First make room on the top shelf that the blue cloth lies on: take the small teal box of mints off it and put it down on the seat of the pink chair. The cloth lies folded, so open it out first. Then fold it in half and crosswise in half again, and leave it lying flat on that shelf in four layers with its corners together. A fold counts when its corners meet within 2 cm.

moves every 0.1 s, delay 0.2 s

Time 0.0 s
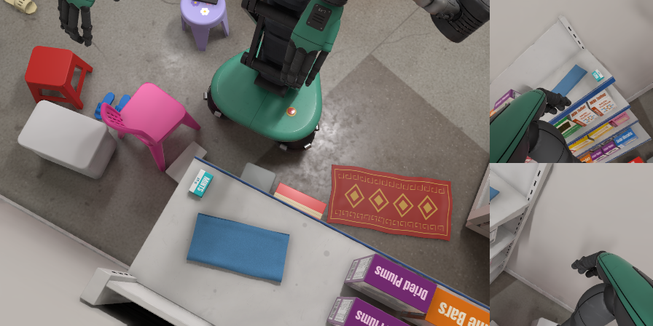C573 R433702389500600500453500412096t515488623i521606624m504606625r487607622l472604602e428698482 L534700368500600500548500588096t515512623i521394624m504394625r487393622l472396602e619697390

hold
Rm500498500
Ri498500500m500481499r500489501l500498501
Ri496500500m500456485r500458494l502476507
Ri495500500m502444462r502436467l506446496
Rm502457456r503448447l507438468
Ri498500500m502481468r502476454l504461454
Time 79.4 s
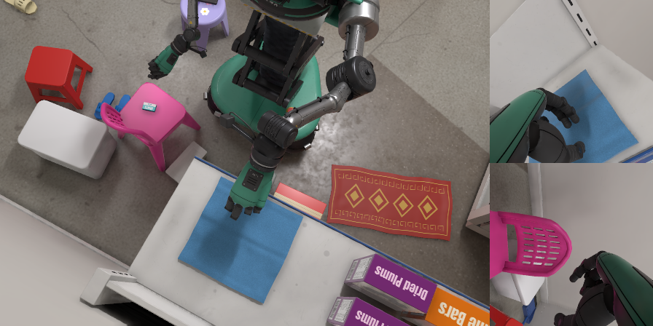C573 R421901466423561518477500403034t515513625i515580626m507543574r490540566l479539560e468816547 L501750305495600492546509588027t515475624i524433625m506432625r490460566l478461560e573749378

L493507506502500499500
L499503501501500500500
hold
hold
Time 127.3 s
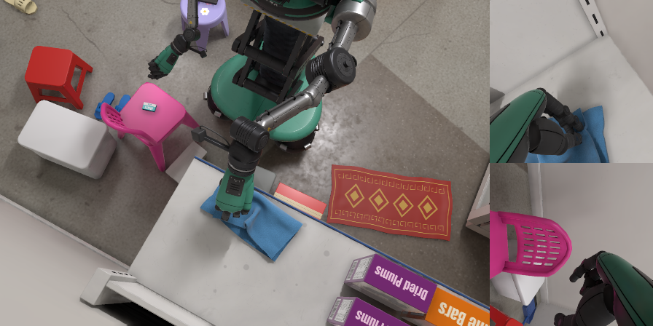C573 R421901466423561518477500403034t515513625i515580626m507543574r490540566l479539560e468816547 L495757303495600495526506596000t515462626i525447626m507446626r490460566l478461559e560747382

L500500500t502480493i497509497m499509495r500500499l501500499
Lt504467485i495515493m498515491r500500497l501500497
L500501500t505459479i493519491m497519488
Lr500500497
Lr500500497l500500498
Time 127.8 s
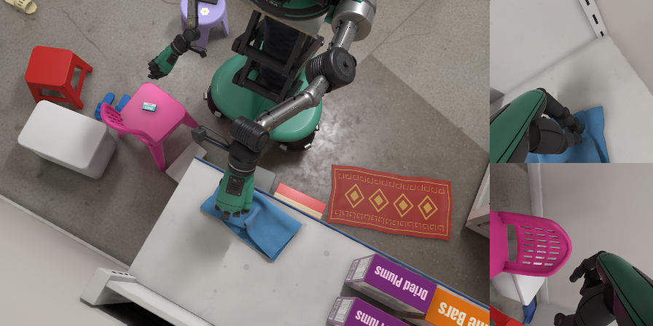C573 R421901466423561518477500403034t515513625i515580626m507543574r490540566l479539560e468816547 L495757303495600495526506596000t514460626i524451625m505448626r490460564l479461558e560746382

Li494516492l500500498
Lr500500497l500499498
Lr500500497l501499498
Ll500499498
L500499500r500499497l500499498
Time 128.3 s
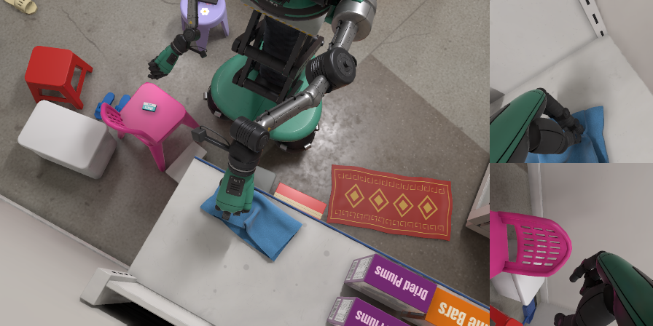C573 R421901466423561518477500403034t515513625i515580626m507543574r490540566l479539560e468816547 L495757303495600495526506596000t514460625i524452625m506448626r490460560l479460554e560746382

L499494502l500500498
L498489503499500501500l500499498
L497487504r499499499
L498488504499500501500
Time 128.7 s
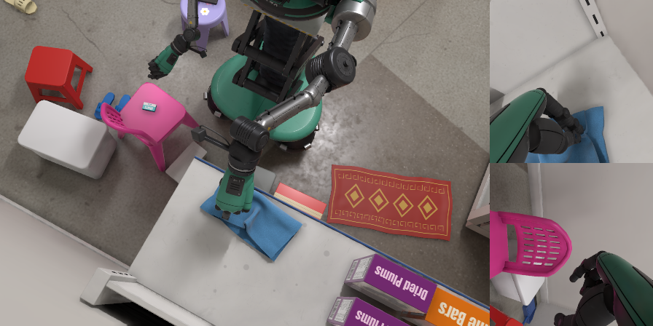C573 R421901466423561518477500403034t515513625i515580626m507543574r490540566l479539560e468816547 L495755303495600495526506596000t514460625i524452625m506448626r490459557l479459552e559745383

Lr500498499
hold
hold
hold
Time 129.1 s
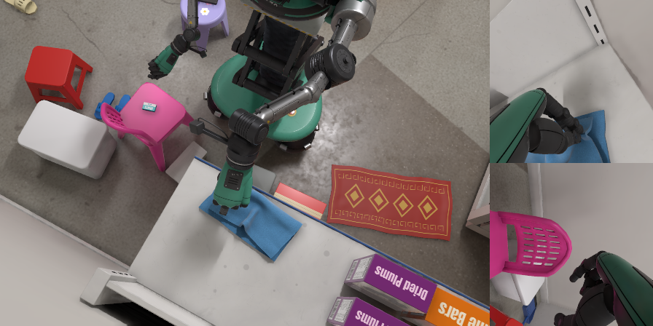C573 R421901466423561518477500403034t515513625i515580626m507543574r490540566l479539560e468816547 L494752305494600494526507596000t514460625i524452625m506448626r490458556l478458551e559744383

L500499500
hold
hold
L500500501500501500500
L498499501499504500500
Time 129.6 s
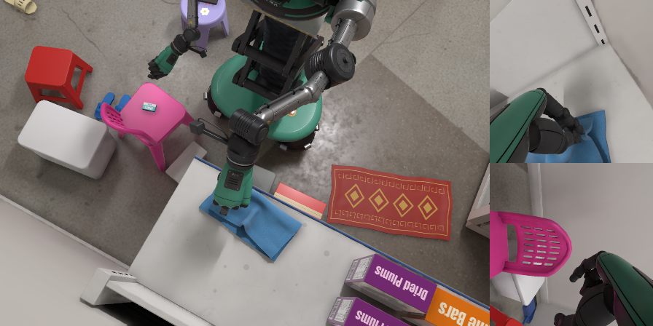C573 R421901466423561518477500403034t515513625i515580626m507543574r490540566l479539560e468816547 L494752304494600494526507596000t514460625i524452625m506448626r490457556l478458551e559744383

L496498502498507500500
L494497503498511500500
L493497504498513499500
L493497504497514499500
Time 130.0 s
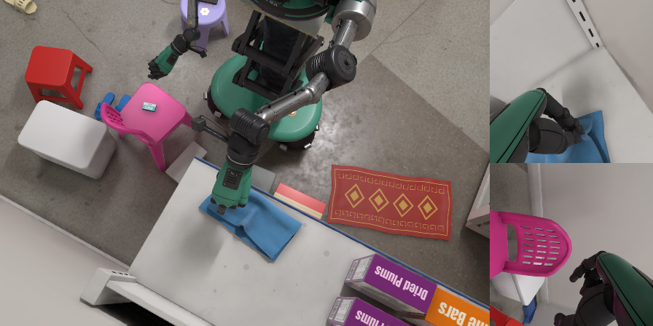C573 R421901466423561518477500403034t515513625i515580626m507543574r490540566l479539560e468816547 L493751305493600493536509593000t514460625i524452625m506448626r490457556l478458551e560745383

L493497504497514499500
L495498503498511500500
L496498502499508500500
L498499501
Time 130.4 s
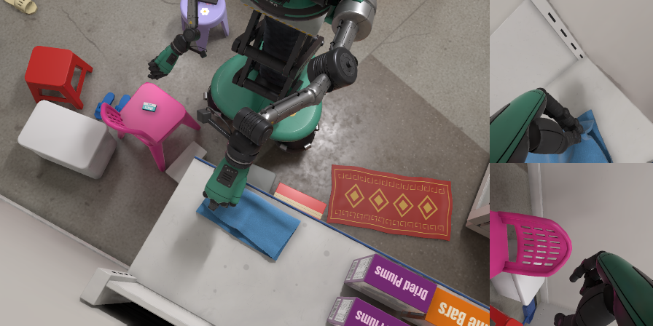C573 R421901466423561518477500403034t515513625i515580626m507543574r490540566l479539560e468816547 L490750306494599490552512585000t514460625i524452625m506448626r490457556l478458551e561746382

hold
hold
hold
L499505499
L497510498501499499500
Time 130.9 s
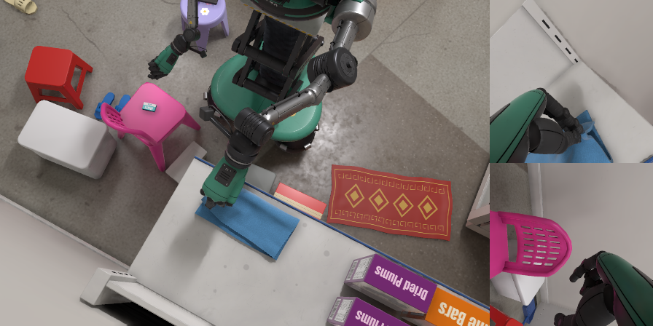C573 R421901466423561518477500403034t515513625i515580626m507543574r490540566l479539560e468816547 L489750307493599490556512582000t514460625i524452625m506448626r490457556l478458551e561746382

L497512497501498499500
L497510498501498499500
L499507498
hold
